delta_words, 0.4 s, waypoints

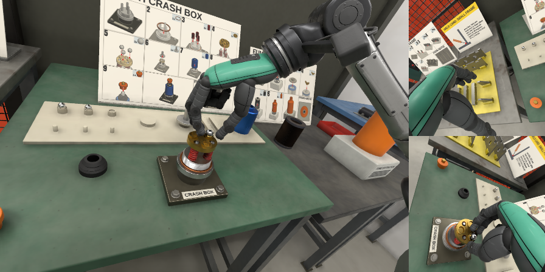R 56 157 283, 0 100 0, -100 0 9, 19, tips 14 29 124, 23 62 124, 6 64 125, -9 40 64, -21 39 58. L -248 -20 73, 0 100 0, 63 0 -77, 96, tips 15 12 123, 21 -106 124, 4 -106 125, -13 -107 122, -28 -104 102. Base. Head -42 14. Camera 266, 15 52 84, 96 -27 0

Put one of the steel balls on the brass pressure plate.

R up 18 away 1 open 2t500500500i500504501m500500500r500500501l501500501 L right 0 B500500500
